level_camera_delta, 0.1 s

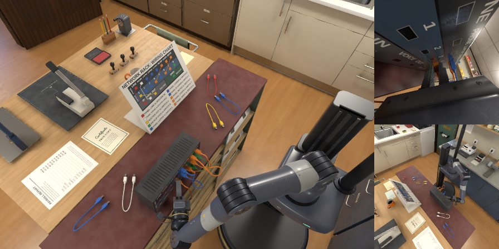R -32 1059 428, -6 0 100, 0 -100 0, 13. Base. Camera 2005, 0 82 58, 100 0 0

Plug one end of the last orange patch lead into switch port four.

R501500500500500500487 B500500500
